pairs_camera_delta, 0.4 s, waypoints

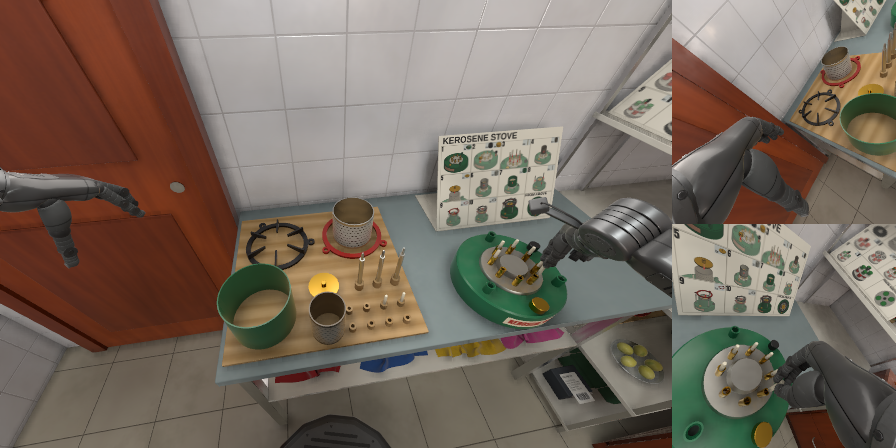R 474 82 577, 0 70 71, 67 -53 52, 0, tips 15 41 125, 24 55 126, 6 50 125, -10 41 60, -21 40 54. L -385 15 434, 0 70 71, -34 67 -66, 96, tips 15 12 123, 21 -106 124, 4 -106 125, -13 -107 122, -28 -104 102. Base. Head 5 45. Camera 632, 0 -71 -71

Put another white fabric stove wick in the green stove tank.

R: position x=-1 y=+5 z=-1 rotation rx=+4.2 ry=-1.3 rz=+1.4 grip=+1 thumb thumb_x=+0 thumb_y=+5 thumb_z=-1 index index_x=-1 index_y=-3 index_z=-1 middle middle_x=+0 middle_y=-2 middle_z=-1 ring ring_x=+0 ring_y=+0 ring_z=+0 little little_x=+0 little_y=+0 little_z=-1 | L: position x=+0 y=+0 z=+0 thumb thumb_x=+0 thumb_y=+0 thumb_z=+0 index index_x=+0 index_y=+0 index_z=+0 | base forward=+0 left=+0 turn_left=+0.0
